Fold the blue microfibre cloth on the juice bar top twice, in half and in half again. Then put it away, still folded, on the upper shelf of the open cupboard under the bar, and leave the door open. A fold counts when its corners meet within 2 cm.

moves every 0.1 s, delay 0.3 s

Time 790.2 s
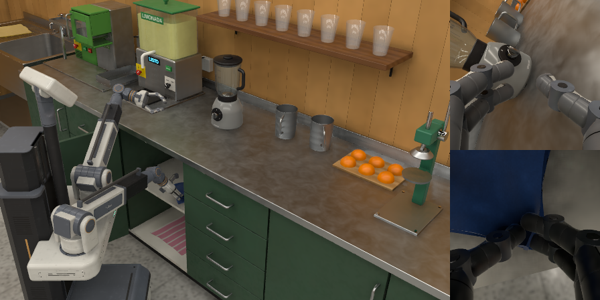C529 R438885806548581534557501418015t500483644i512513645m488518646e398831763 L419762831594518471470584454020t500519646i512482646m488482646e357763827

R506488499i500502500
R504492499
R502496500
hold
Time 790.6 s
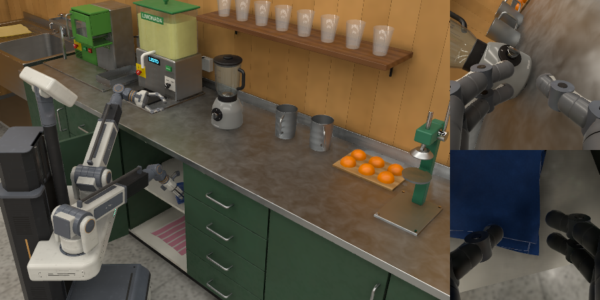C529 R440881805548581534557501418040t500471646i512527647m488528647e400827762 L419762831594518471470584454020t500519646i512482646m488482646e357763827

hold
hold
R498497498501499498500t500492500i500508500m500508500
R496496497502497496500t500484500i500517500m500516500
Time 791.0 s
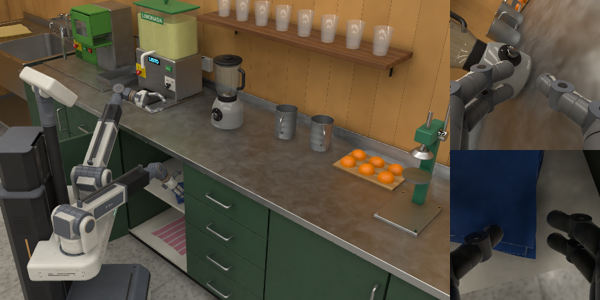C529 R441880806548581534557501418040t500471646i512528647m488528646e400826762 L419762831594518471470584454020t500519646i512482646m488482646e357763827

R494495495504495495500t500476500i500524500m500524500
R492493494505493494500t500477500i500524500m500523500
R490492492506491492500
R488491491508489491500t500492499
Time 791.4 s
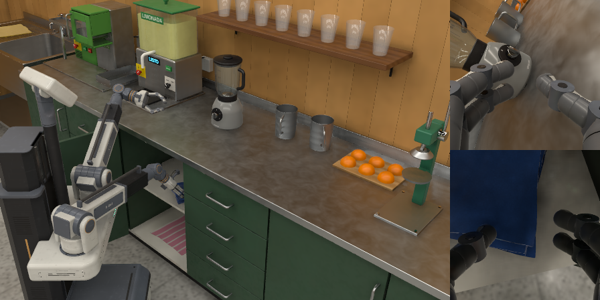C529 R440878805550578538560500420067t500457646i512541647m488541647e398827759 L419762831594518471470584454020t500519646i512482646m488482646e357763827

R488491490509488491500
R488490490509488491500
R487490491509488492500m500501500
R488490491510489492500
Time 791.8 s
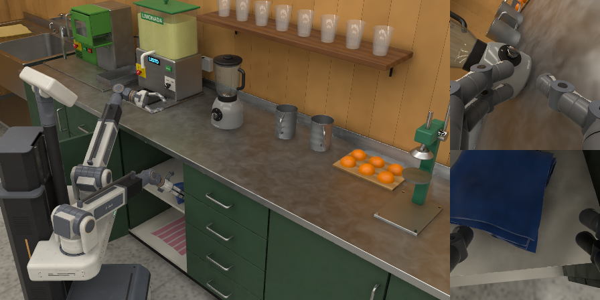C529 R435875802552567554572500430098t500442646i512557647m488556647e392829747 L419762831594518471470584454020t500519646i512482646m488482646e357763827

R490492492509490493500
R491493493508491495500
R494494495506494496500
R496496496504496497500
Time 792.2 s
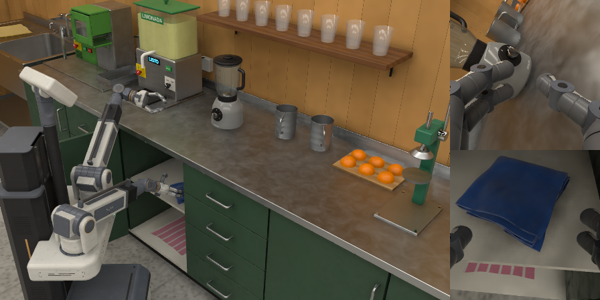C529 R430871799549554568581500442098t500442645i512557647m488557647e389832737 L419762830594518471470584454020t500519646i512482646m488482646e357763827

hold
hold
hold
hold
